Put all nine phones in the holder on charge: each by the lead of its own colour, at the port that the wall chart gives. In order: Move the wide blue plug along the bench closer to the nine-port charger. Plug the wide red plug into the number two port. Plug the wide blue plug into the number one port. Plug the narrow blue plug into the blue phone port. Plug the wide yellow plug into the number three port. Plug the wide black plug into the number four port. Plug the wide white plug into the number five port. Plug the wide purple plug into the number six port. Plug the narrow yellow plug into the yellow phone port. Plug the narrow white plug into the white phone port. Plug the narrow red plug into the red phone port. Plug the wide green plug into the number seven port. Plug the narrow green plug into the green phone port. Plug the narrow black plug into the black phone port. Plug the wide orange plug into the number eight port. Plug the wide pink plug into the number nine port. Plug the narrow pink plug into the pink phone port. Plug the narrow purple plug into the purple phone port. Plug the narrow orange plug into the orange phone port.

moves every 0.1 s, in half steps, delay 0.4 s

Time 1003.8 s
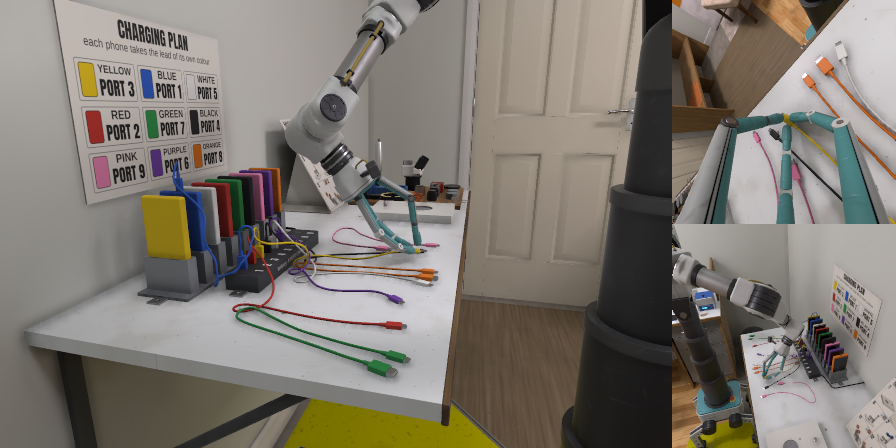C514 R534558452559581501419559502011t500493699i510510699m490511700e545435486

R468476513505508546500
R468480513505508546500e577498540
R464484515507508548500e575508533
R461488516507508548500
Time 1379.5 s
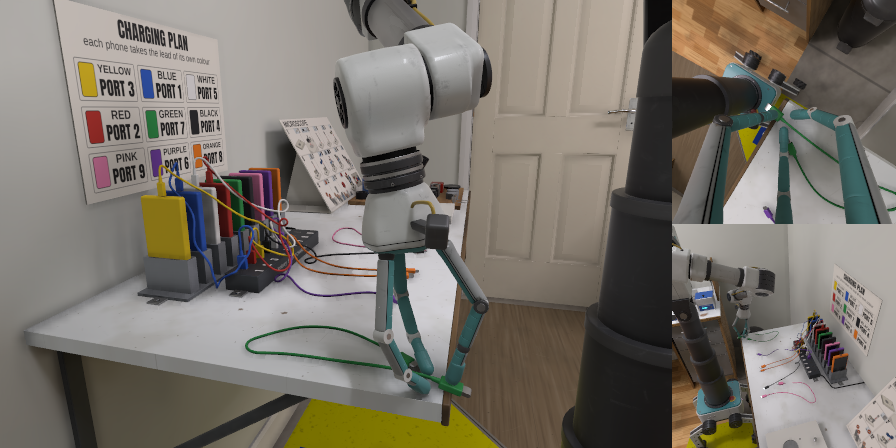C514 R526565350520598494406521528021t500484700i515509700m485509699e517446433

R508502499500500503500t500499501
R511502498502500507500t500500502
R513502500503500512500t500501501m500501500
R513504500505500516500t500503501
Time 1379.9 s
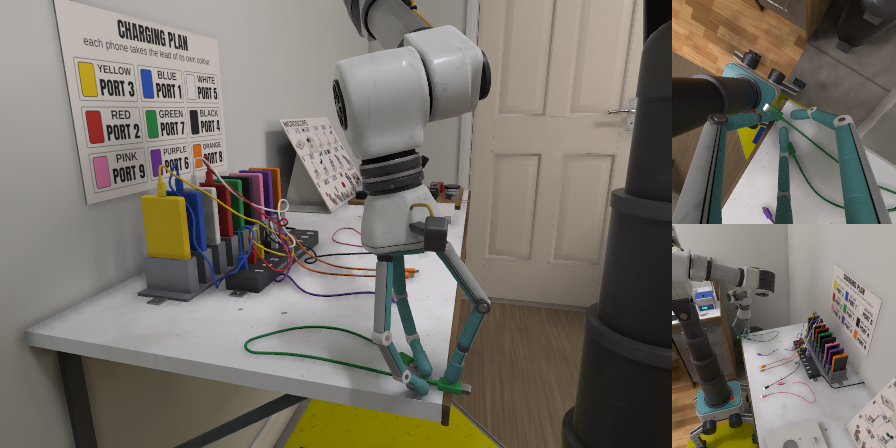C514 R525565350520598494406521528023t500481698i515509699m485508699e517446433

R513504500506500519500t500504501e506516492
R511504498506500519500t500505501e509524492
R510504500506500522500t500505500e513530492
R508506499506500522500t500505499e513530490
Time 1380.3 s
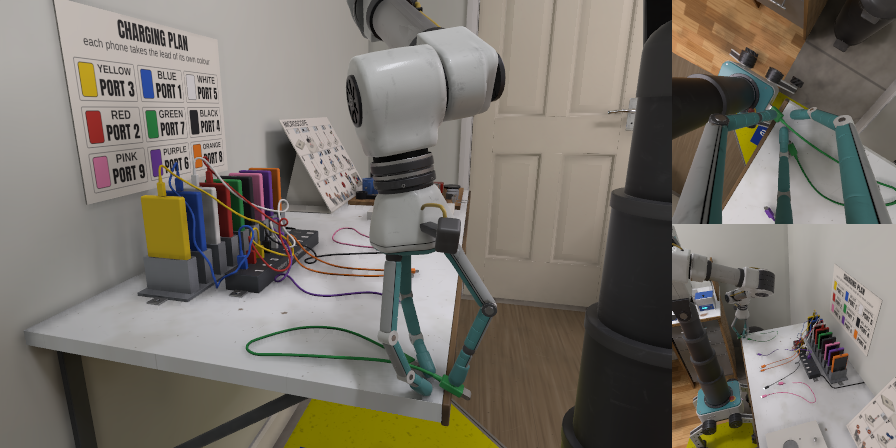C514 R527565350515599496405515529023t500481699i515509699m485509699e517446432

R507506500506500525500t500504498e517536490
R507508500506500525500t500502497e524548491
R507508500508502526500t500500498e532558494
R507506500508502526500t500499499e538562493
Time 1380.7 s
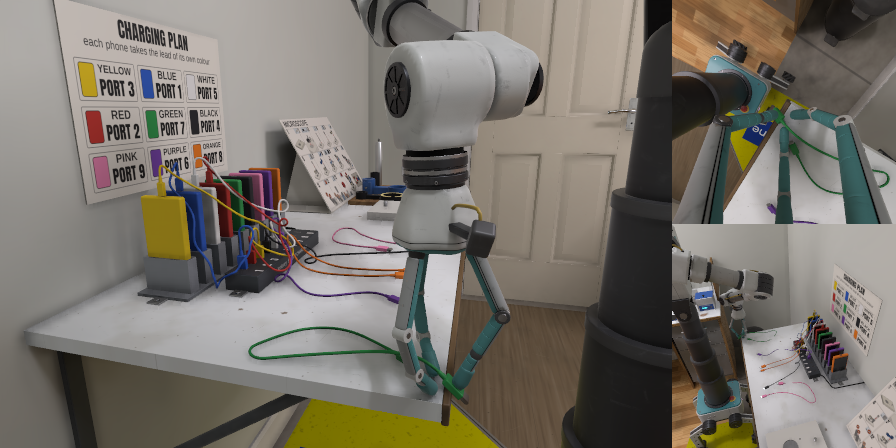C514 R528565349503600499404503529022t500483700i515509699m485509699e519450432

R508506499508500526500t500499501e540562493
R507506500506500525500t500499502e537556490
R507506500508500523500t500502502
R506506502505500516500t500504502e520530487
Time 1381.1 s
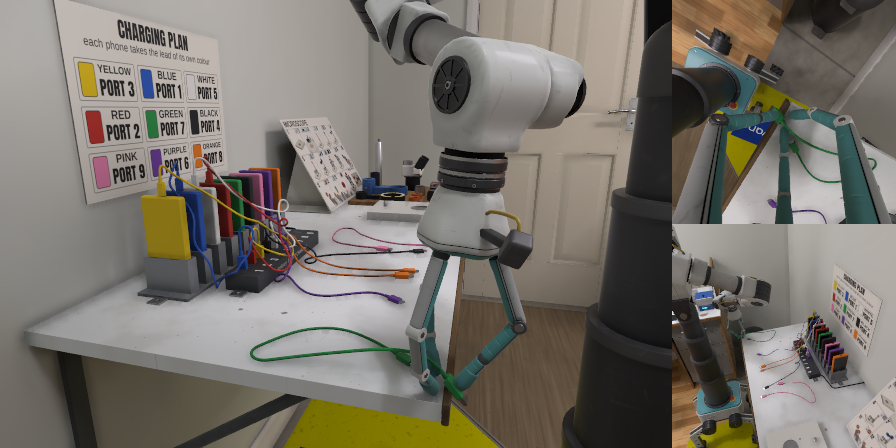C514 R528565349488599504405487529023t500482698i515509699m485509699e524459431

Rt500507500
Rt500509498
Rt500508497
Rt500506497
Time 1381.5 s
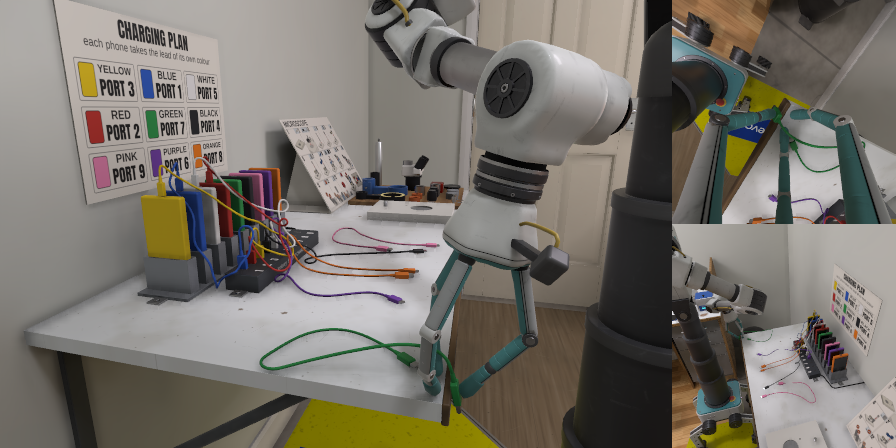C514 R529566349477597508407475528024t500479702i515509699m485509699e529467429

Rt500504497
hold
Rt500506497
Rt500507498
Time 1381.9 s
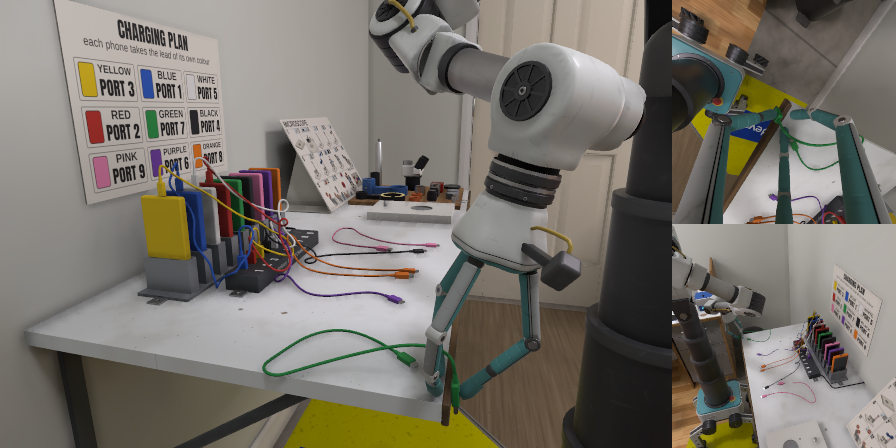C514 R529566349476597508407475528023t500481701i515509699m485509699e530468429

Rt500508498
Rt500508500
Rt500506501
Rt500505501
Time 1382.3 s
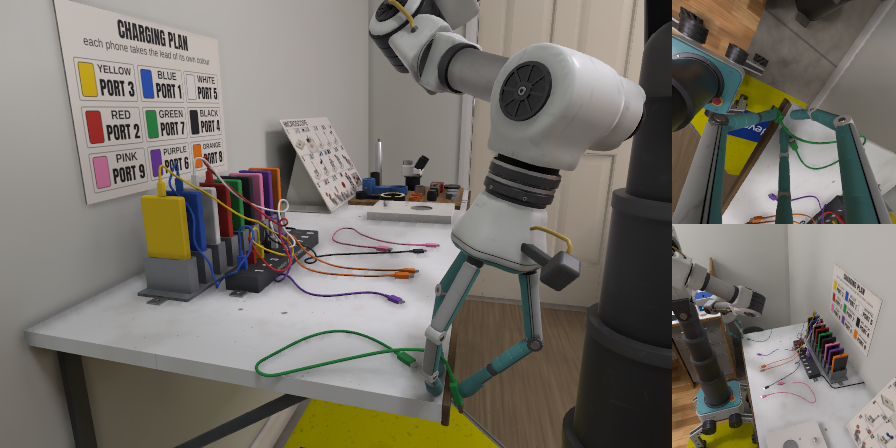C514 R529566349476597508407475528023t500482699i515509699m485509699e530468429

Rt500505500
Rt500506498
Rt500506497
Rt500504497
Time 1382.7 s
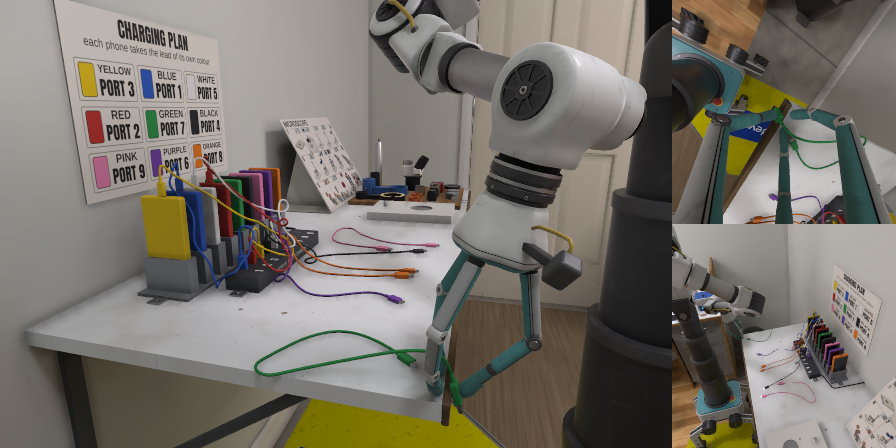C514 R529566349476597508407475528023t500481701i515509699m485509699e530468429

hold
Rt500505497
Rt500507498
Rt500508498
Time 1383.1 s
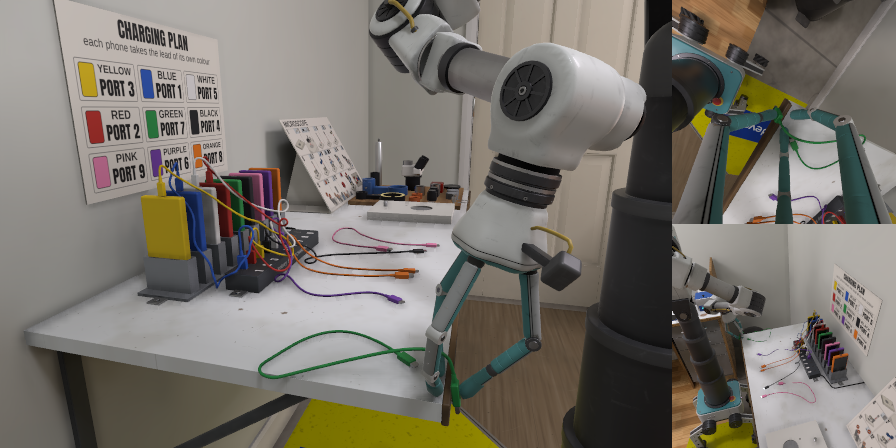C514 R529566349476597508407475528023t500481700i515509699m485509699e530468429

Rt500508500
Rt500506501
Rt500505501
hold
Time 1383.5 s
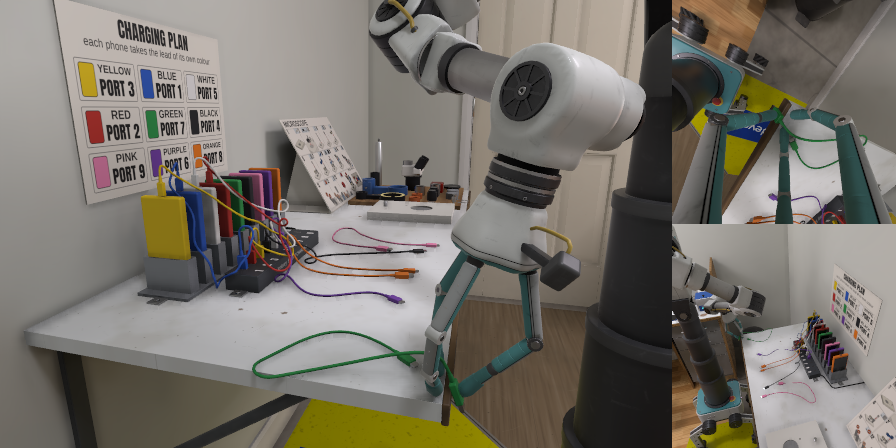C514 R529566349476597508407475528023t500482699i515509699m485509699e530468429

Rt500506498
Rt500506497
Rt500507497i494496500m506496500
Rt500510497i494497501m505496501
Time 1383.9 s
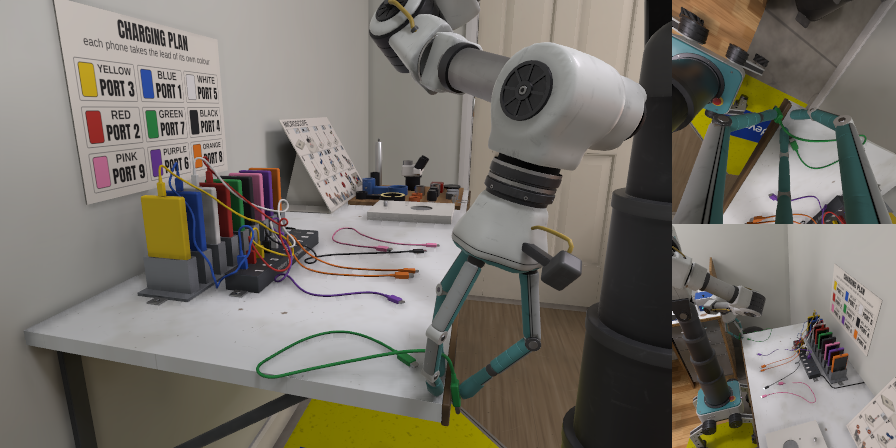C514 R529566349476597508407475528023t500481701i515509699m485509699e530468429

Rt500513496i494497500m506496500
Ri495497500m506497500
Rt500512497
R494502505t500510498i496497499
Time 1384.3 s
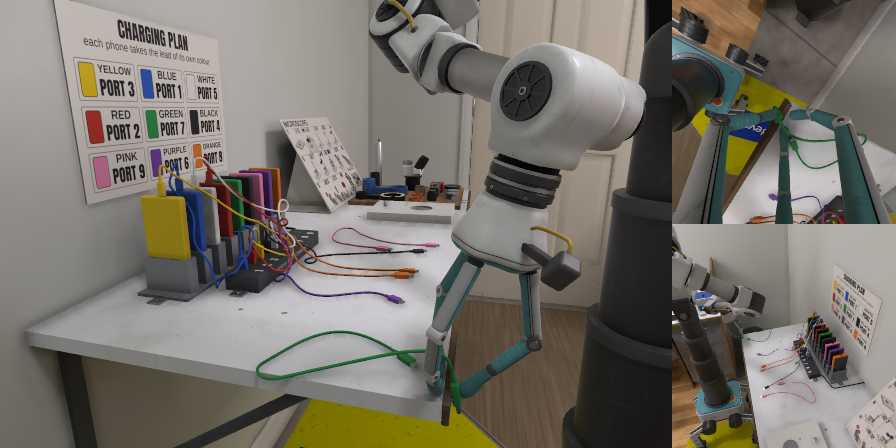C514 R529566349476597508407475528015t500482700i510506700m489506700e530468429

Rt500508499i494496498m503497499
Rt500507500i493495497m503496498
Ri493494497m503495498
Rm502498499
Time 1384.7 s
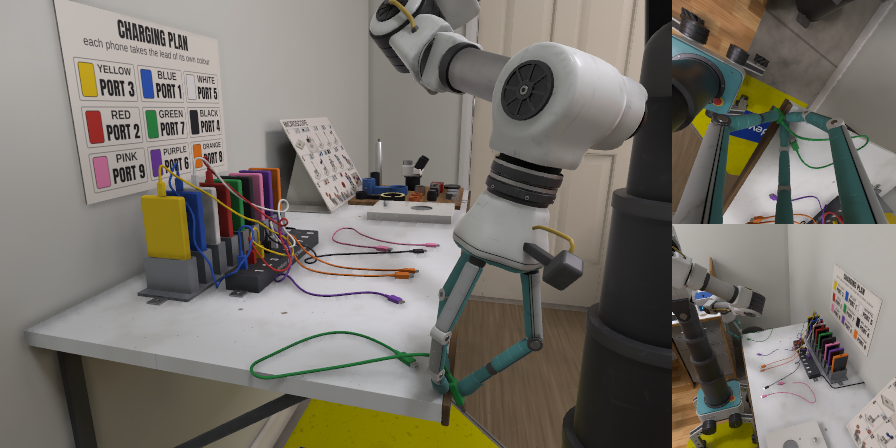C514 R530566349476597507407475528009t500484699i508505700m494505700e530468429

Rt500512496i499500499m501501499
Rt500511496i501502500m501502500
hold
Rt500511496
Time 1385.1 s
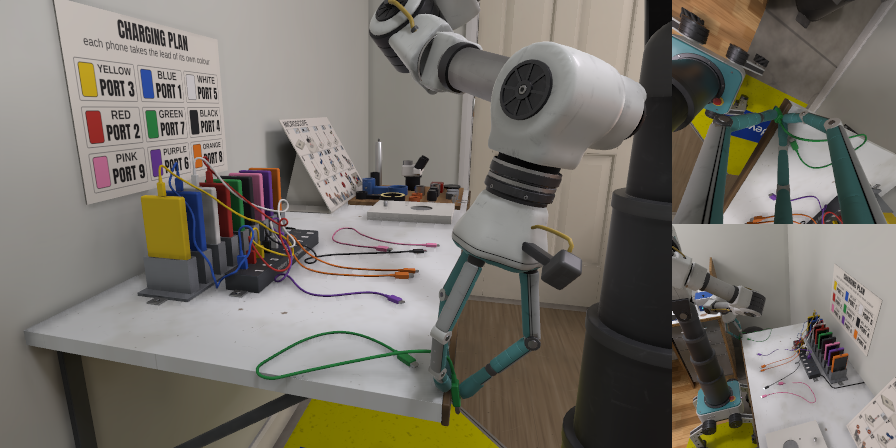C514 R529566349476597508407475528006t500482701i504501699m494501699e530468429

Rt500512496i500500501
Rt500512496i501499501
Ri500498501
Ri500496500m501498500
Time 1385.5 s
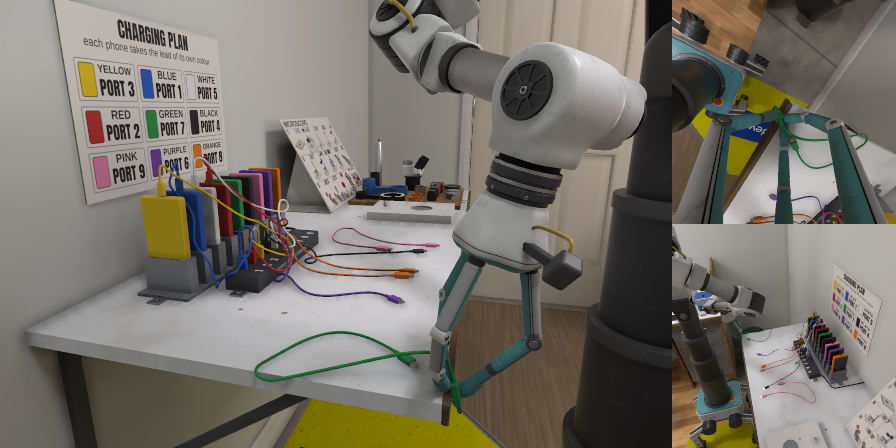C514 R529566349476597507407475528007t500484700i505504699m494504700e530468429

Rt500510497i500495498m502497499
R495504504502502507500t500510498i500494498m502496499e508510493
R498504503505502516500e524530488
R499506502506500522500e531536486
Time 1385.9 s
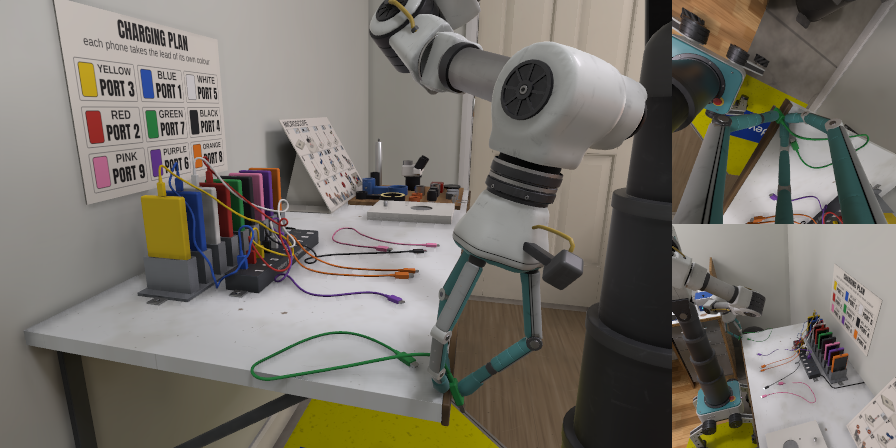C514 R530566349476597507407475528007t500484699i506504701m494504700e530468429

R498504503
R495502504503500510500
hold
hold
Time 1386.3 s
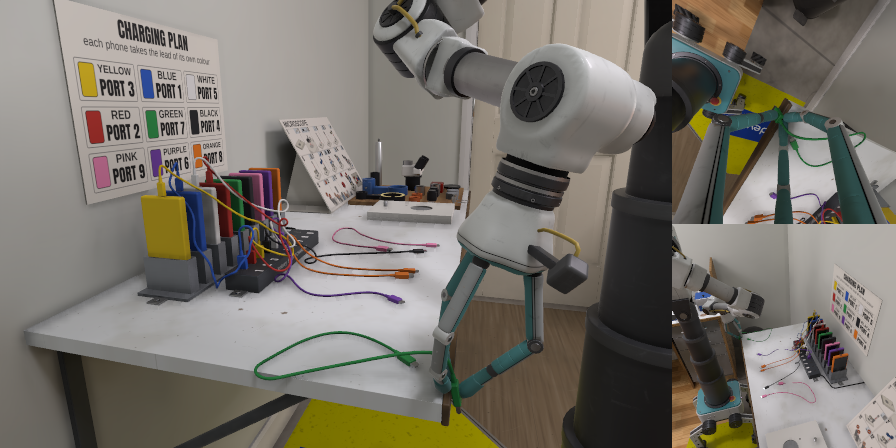C514 R530566349471595509409469528007t500483700i506502699m495502700e533472428

hold
Rt500503499i498502500m502501500
Rt500518494i480491491m519490491
Rt500533486i464481479m536480478
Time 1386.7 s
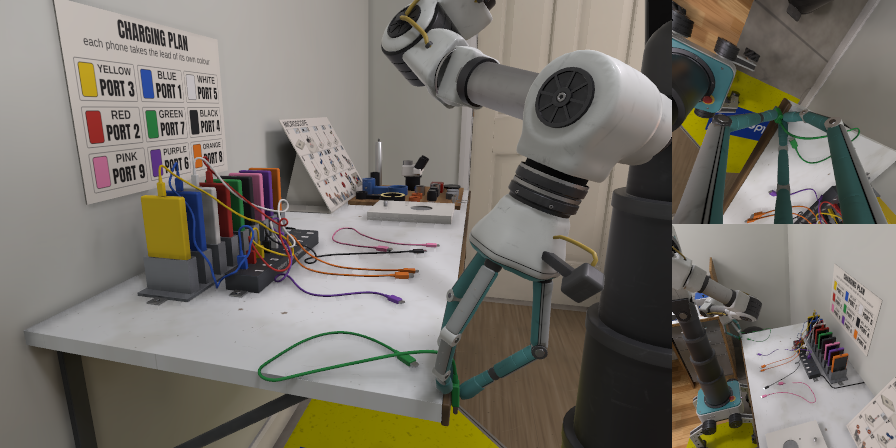C514 R530566349467594510410466527007t500482700i506501699m495502699e534473428

R495502504t500544479i453475467m547475467
R500502503
R504500501t500541480i455476468m545476468
R504492501t500540481
R504480501
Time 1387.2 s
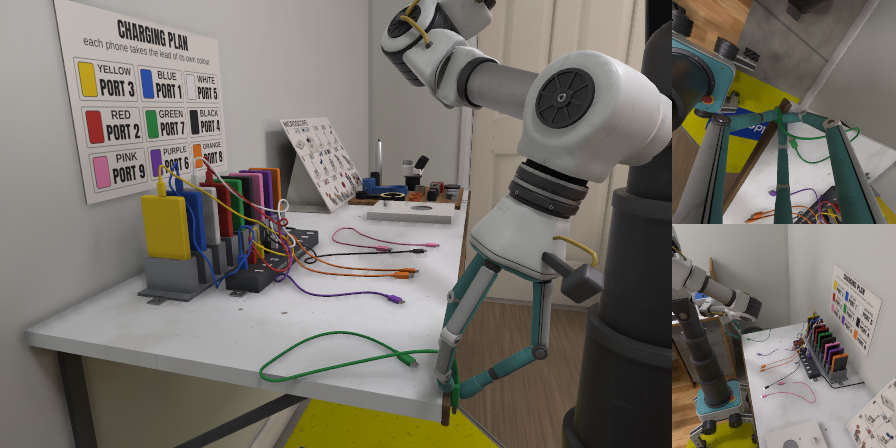C514 R530566349467594510410466527002t500485699i504500698m497500698e535473428

R499462502
R495452504
R495462504
hold
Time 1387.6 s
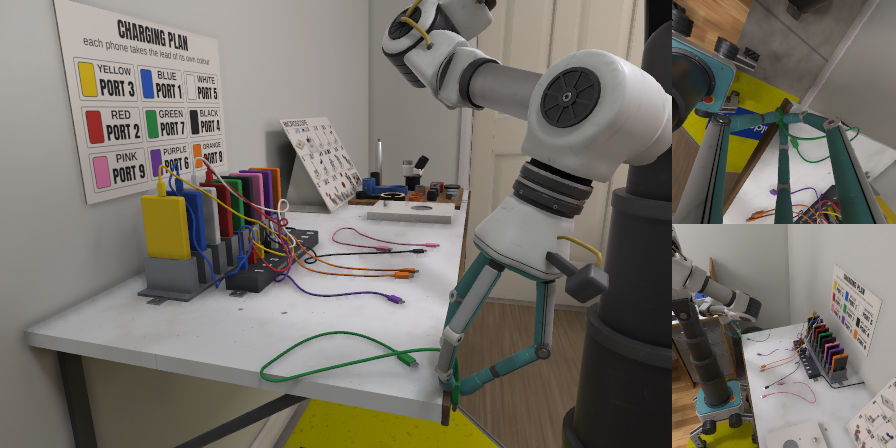C514 R530565349467594511410465527001t500486698i503501698m497501698e535474427

R502496501
hold
hold
R492482527500490500500e479472524
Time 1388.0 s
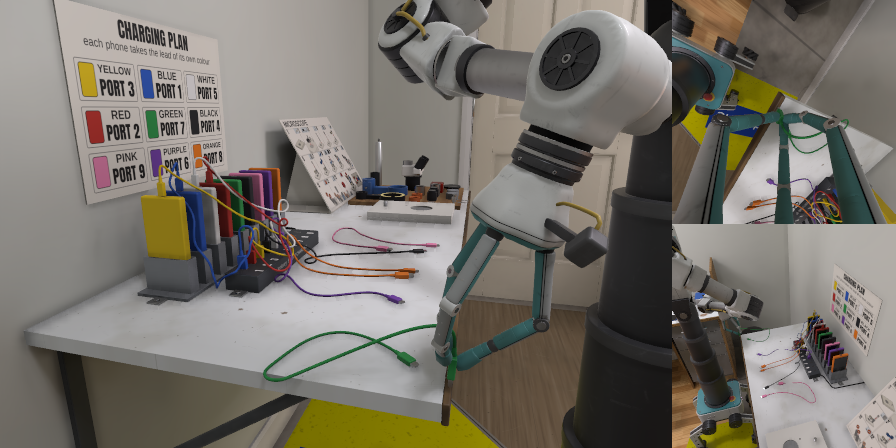C514 R529558349467594511410465527001t500487698i504501698m497501698e533472429

R482464551503478500500e468448556
R472452574503470500500e462428581
R472452581503468500500e469424589
R473456590501468498500e482424601
R471460598503466500500e513442622
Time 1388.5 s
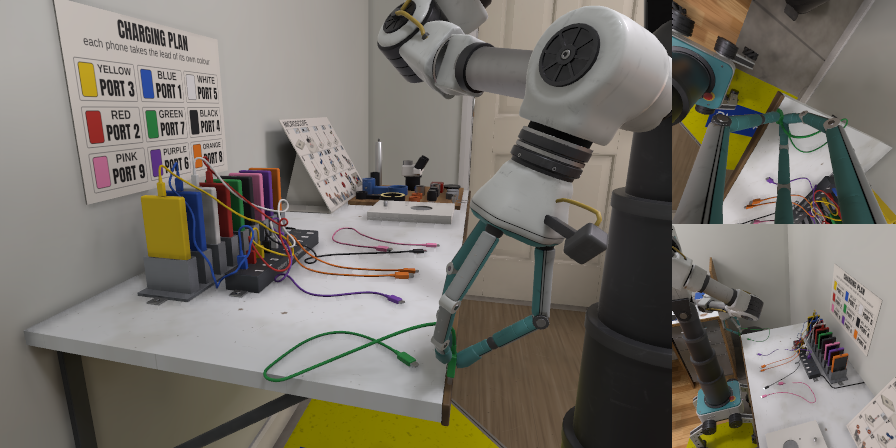C514 R528556351466594510410465524001t500487698i504501698m497501698e531468433

R473470610504464498500e552468644
R474478618503462500500e584482655
R476484622503462500500e601482653
R477484625503462500500e605468643
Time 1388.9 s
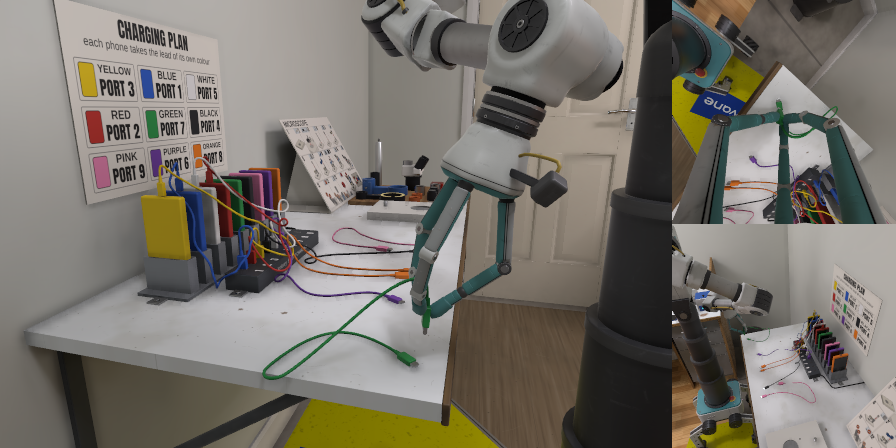C514 R523548364466594504406465506001t500487698i504501698m497501698e528456450

R474484625503462500500e601450628
R474484625503462500500e592430614
R475484624503462500500e596428602
R475486624503462500500e591422588
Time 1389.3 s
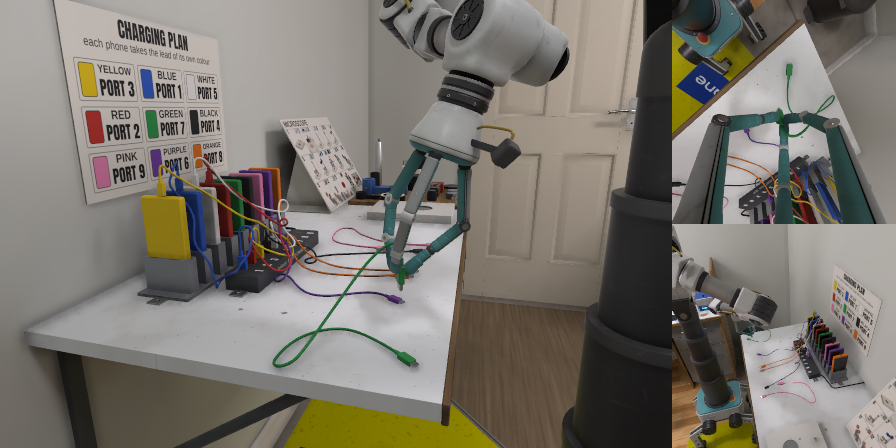C514 R518543387466594497407467482001t500487698i504501698m497501698e544453477

R475486624503462500500e588422576
R473486622503462500500e588430563
R471486623503462500500
R467488620503462500500e570440540
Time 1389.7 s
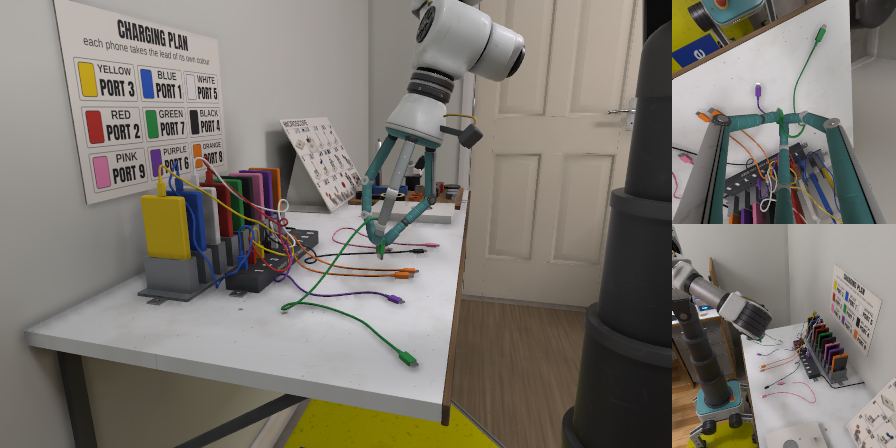C514 R513541408468595491414468461001t500487698i504501698m497501698e562441496

R461492616503464500500e550448527
R455498606503464500500
R449504594503466500500
R444508585503468500500e487476500
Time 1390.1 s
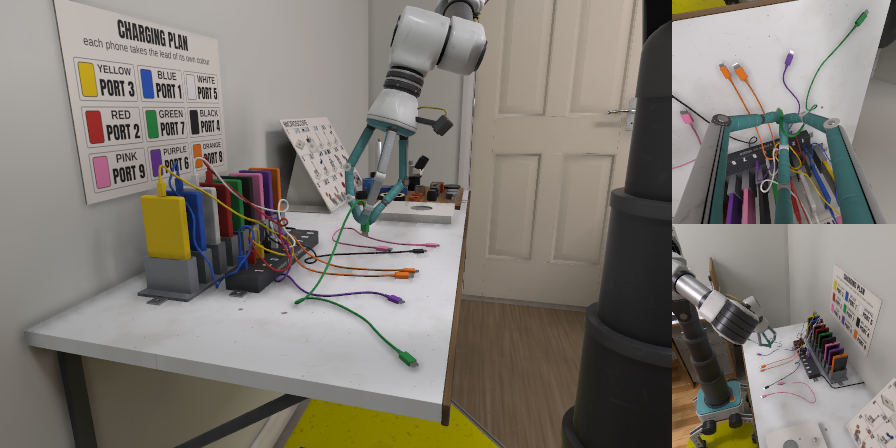C514 R509538426471595487423469444001t500487698i504501698m497501698e576429506

R440512577503470500500
R436514572503472500500
R436516569503472500500
R433516570504472498500
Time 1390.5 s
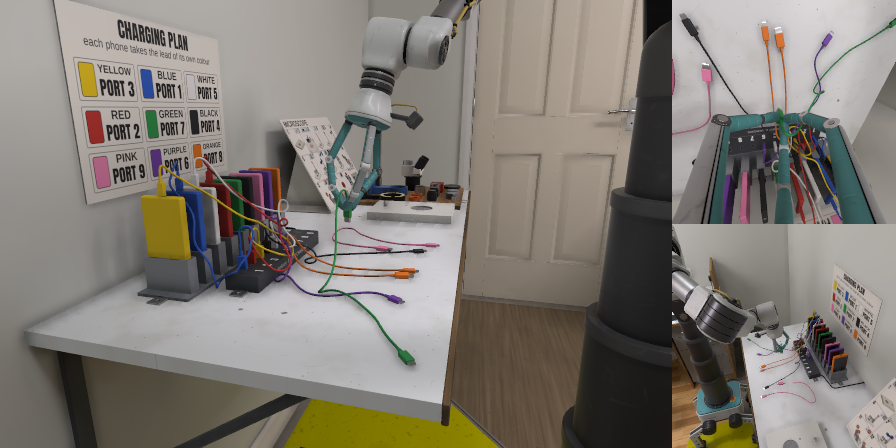C514 R500538445475595482438470428001t500487698i504501698m497501698e580422508

R433518567504472498500
R432520561503472500500
R442522541503478500500
R453526522502482501500
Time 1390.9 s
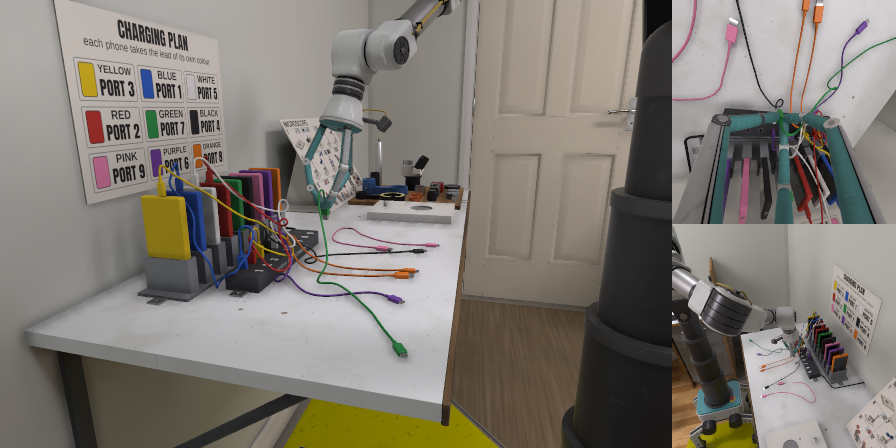C514 R490541456478595479449471419001t500487698i504501698m497501698e573419507

R466528502502488501500
R474528491502492501500
R476528485503494500500
R478526483e458516473
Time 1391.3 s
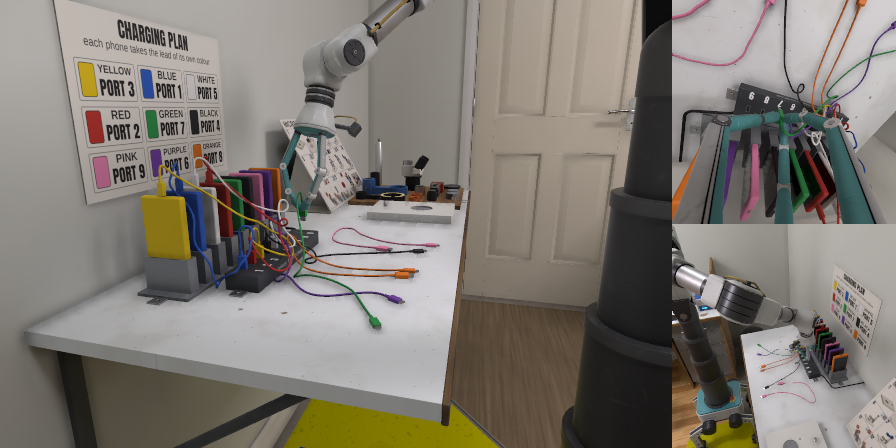C514 R479544466482596477462472412001t500487698i504501698m497501698e563420502

R485520486e468512479
Re478506486
R501504498
hold
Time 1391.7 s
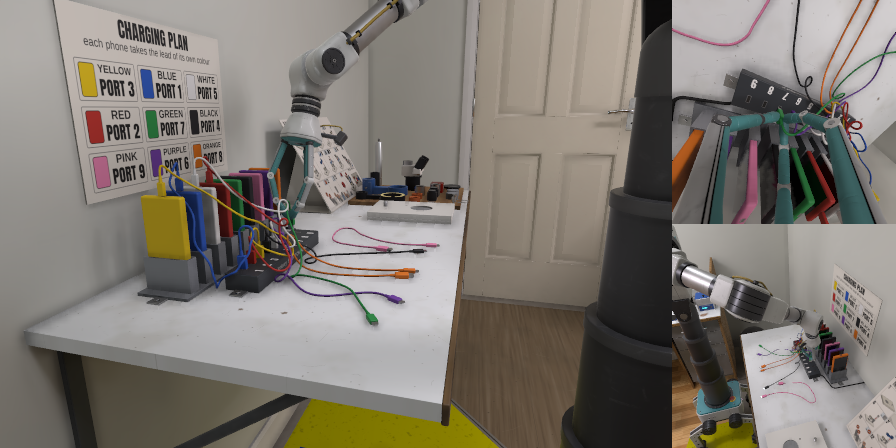C514 R473549464484596477467473410001t500487698i504501698m497501698e557423499

hold
R504506501498500506500
R506510502497500510500
R510512503495500514500
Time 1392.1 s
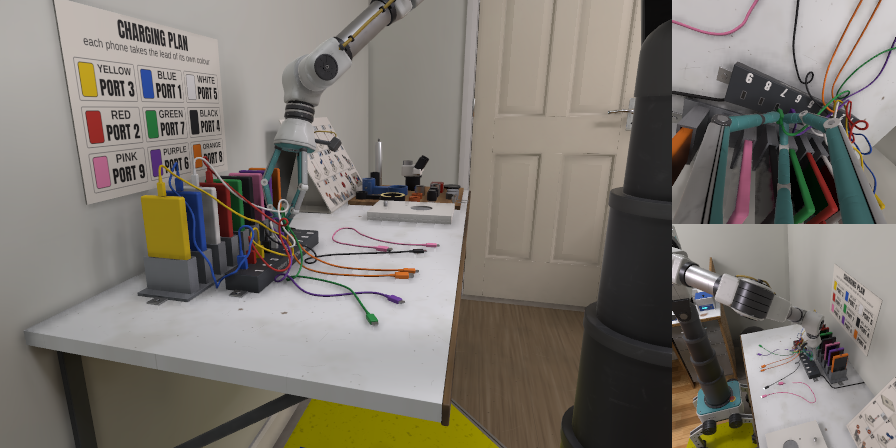C514 R472551463484596477467473410001t500487698i504501698m497501698e555423498

R509512502495500514500
hold
R504506501498500506500
R503502500
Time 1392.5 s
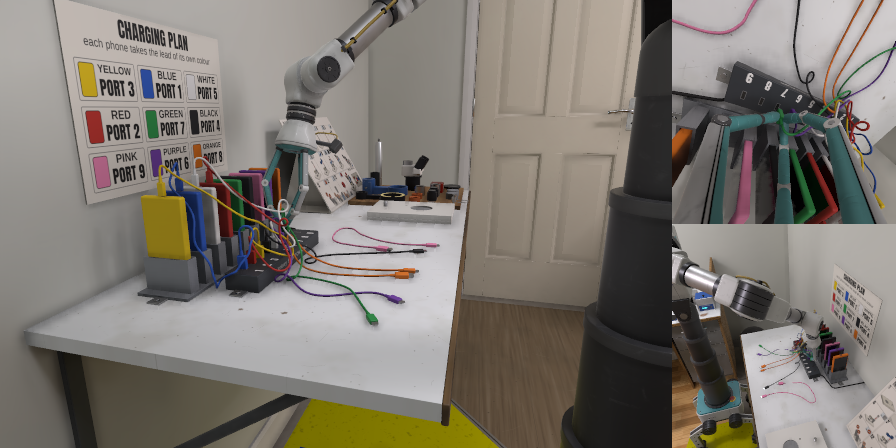C514 R472551463480595476468471410001t500487698i504501698m497501698e558424499

hold
hold
hold
hold
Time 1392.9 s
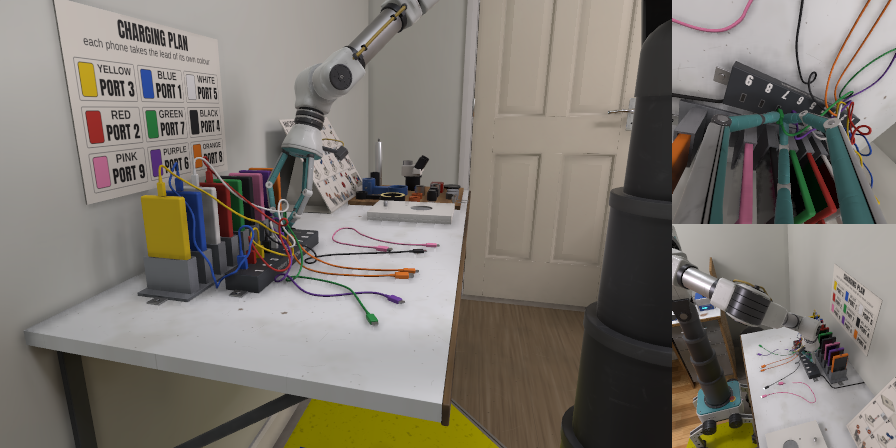C514 R472553463475593474470467410001t500487698i504501698m497501698e560426500

R503504500
R504508498
R504512498
R504514498
R503514500
hold
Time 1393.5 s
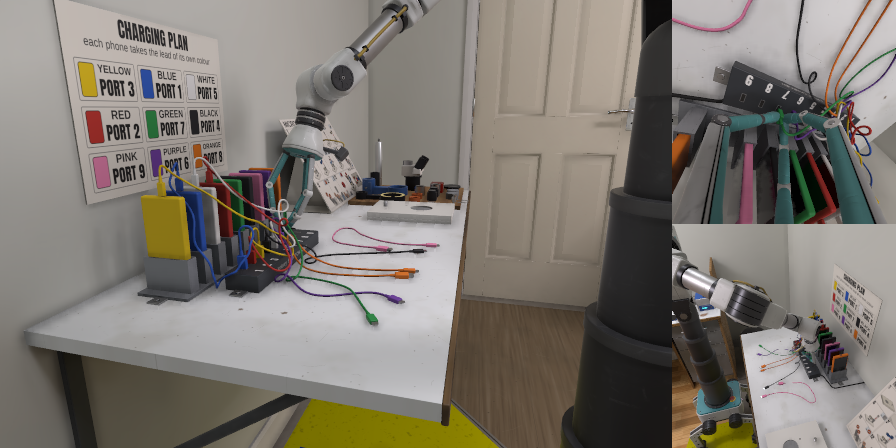C514 R472553463475593474470467410000t500487697i504501698m498502698e560426500

hold
R502512501500496497500t500536484
R500514503499492494500
R500516503498490493500
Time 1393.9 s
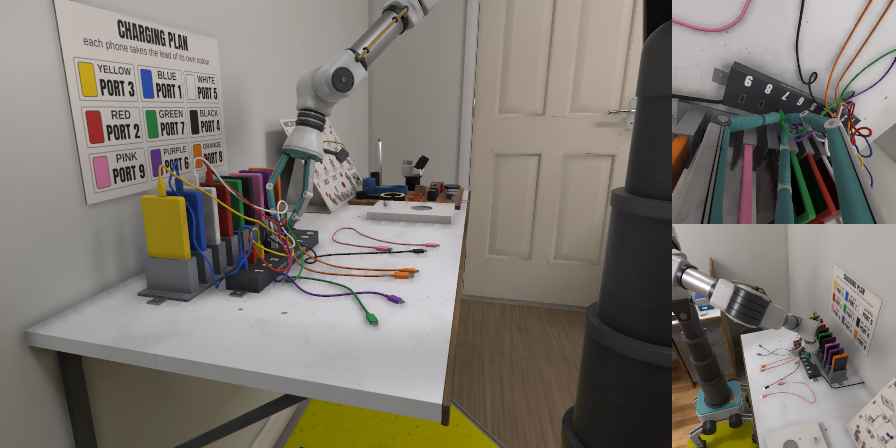C514 R473553463475593474470467410000t500488696i504502699m498503698e560426500

R500516503496490495500
R505516504497498500500
R507514500498506506500
R512514497501514508500
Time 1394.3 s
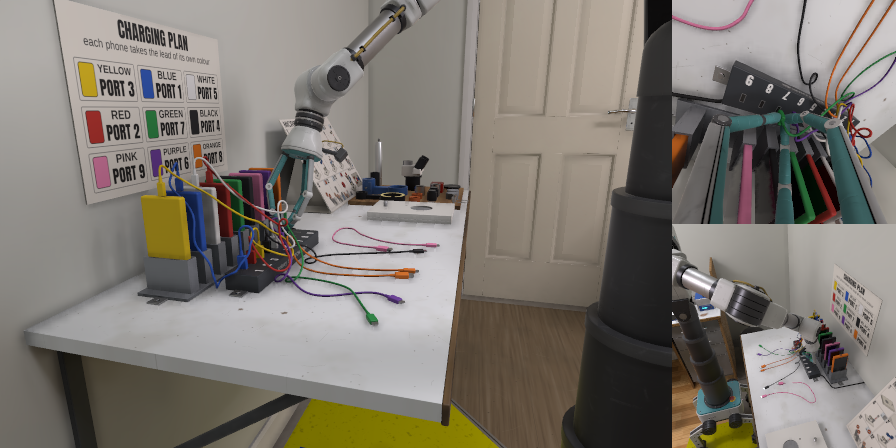C514 R472554463478594473472467410000t500489696i504503699m498503698e558427499

R511514496506518509500
R506512495508518503500
R504512495506512499500e498518496
R502512497502502494500e487516490
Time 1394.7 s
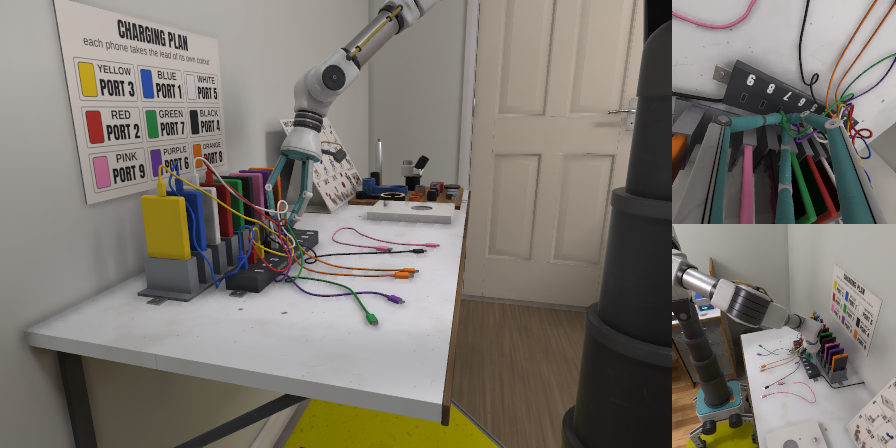C514 R473554464474593474471466411000t500490696i504503699m499504699e560427499

R503512500496494495500e483510490
R502512501495490496500
R503512500496492499500
R503512500
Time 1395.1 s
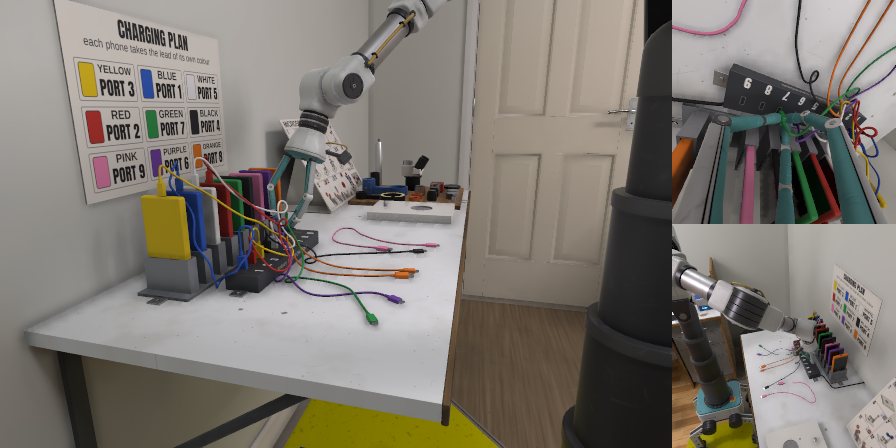C514 R472554463473594478465469411001t500490696i505503699m499504698e561428500

hold
R503512500498498499500
hold
hold
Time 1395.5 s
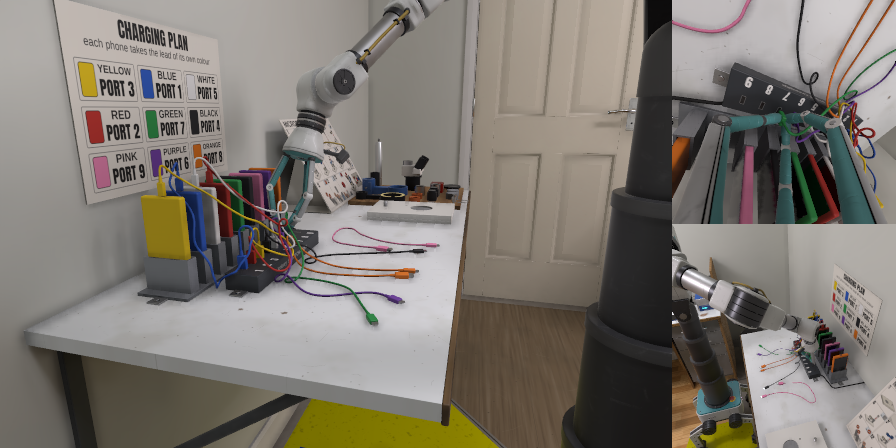C514 R473554463475593475469468411001t500490696i505503699m499504698e560427500

hold
R504508498
R504504498
R503500500
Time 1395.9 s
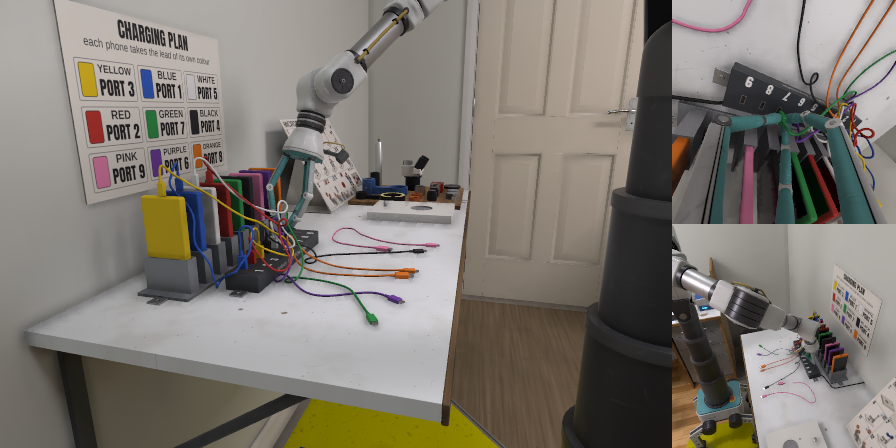C514 R473554464475593474470467410001t500490696i505503699m499504698e560427500

R503494500
R503490500
R503488500
hold
hold
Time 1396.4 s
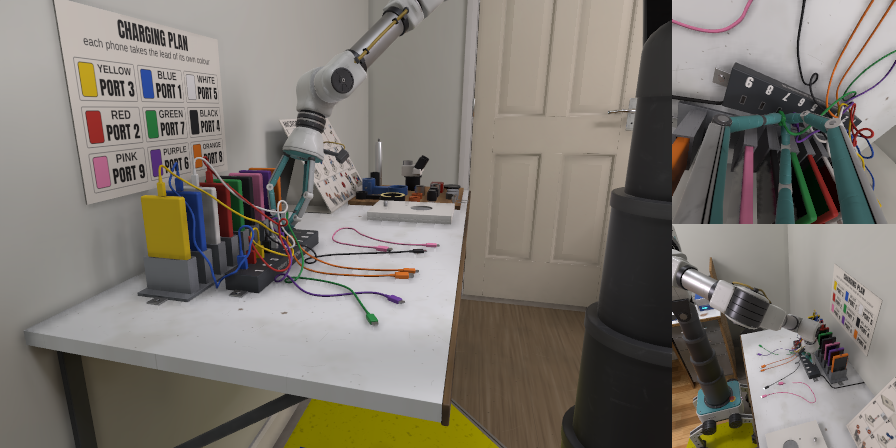C514 R473554464475594474470468410000t500490696i505503699m499504699e561427500

hold
hold
hold
hold
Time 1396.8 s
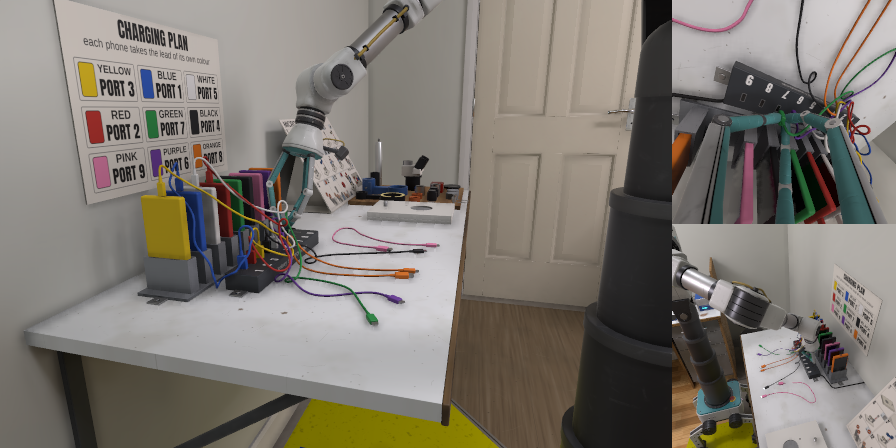C514 R473552464475593474470467410000t500489696i505503699m499504699e561426500

hold
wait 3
R503500500500502500500
R501504498502512494500
R498508499501522488500
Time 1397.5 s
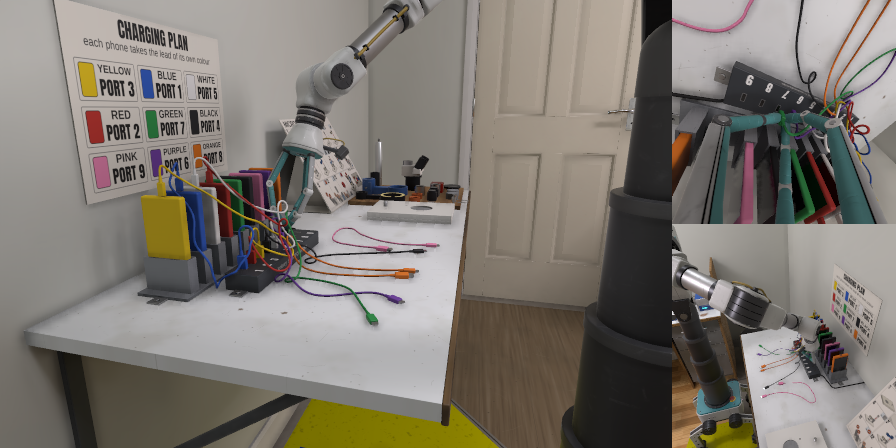C514 R473552464476593474470467410000t500489696i505503699m499504698e561426500

R494510498502530484500
R494510498500530483500
R497508498502522487500
hold
R503504500
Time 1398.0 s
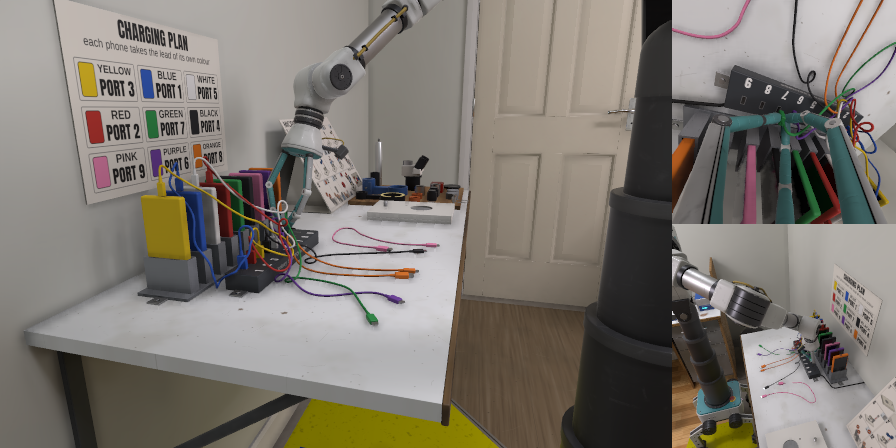C514 R472553464479595478456470415000t500489696i505503699m499504698e559427499

hold
hold
hold
R502500501501498496500
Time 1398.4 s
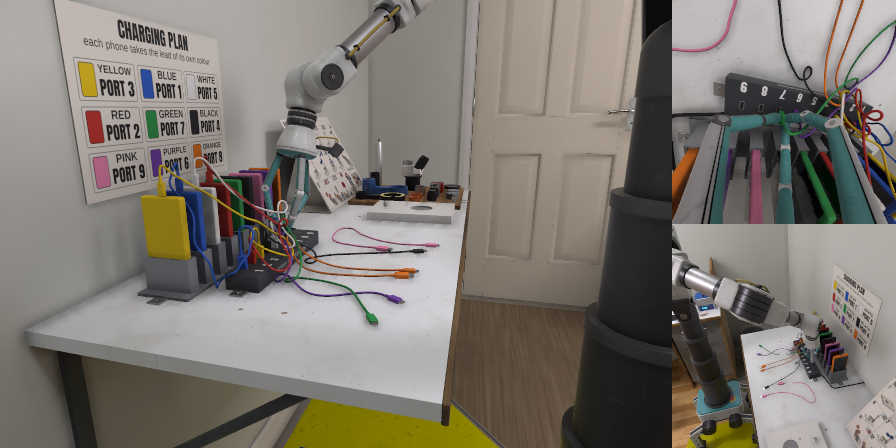C514 R472554464482596480449473418000t500489696i505503699m499504698e556427498

R501496498502496491500
R501498498502496491500
R504500498
hold
hold
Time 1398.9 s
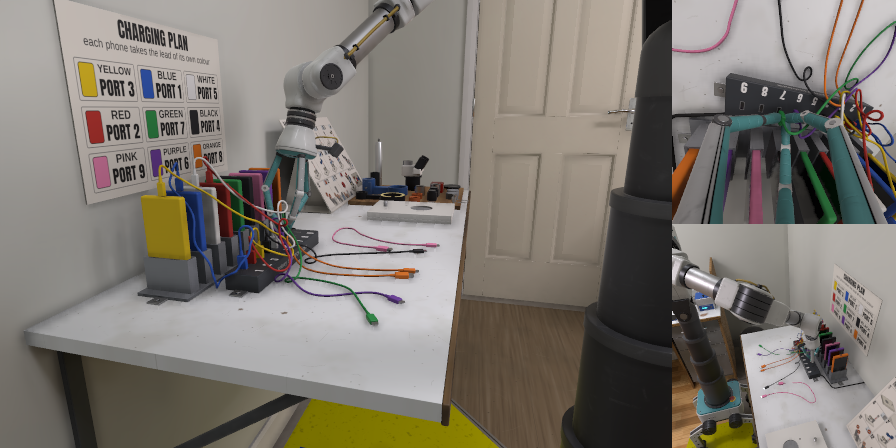C514 R472553464485597480449475418000t500489696i505503699m499504698e555427497

hold
hold
hold
hold
